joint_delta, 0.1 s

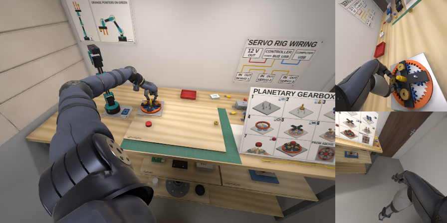R joints 38 123 -29 123 108 -52 18, 389 -434 268, 0 0 -100, 100 0 0, 96, tips 15 -12 123, 21 106 124, 4 106 125, -13 107 122, -28 104 102. L joints 22 86 -30 60 120 -53 -66, 461 688 55, 6 14 -99, -92 39 0, 6, tips 19 -33 124, 15 -63 126, 6 -44 64, -10 -41 57, -21 -41 52. Torso joints 584. Base. Head 52 40. Camera 103 67 545, 47 60 -64, 79 -62 0

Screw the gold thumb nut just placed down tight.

R499500502500500500501500 L539466515453476433436494t497482493i504522491m500499498r499499499l500500500 B500500500
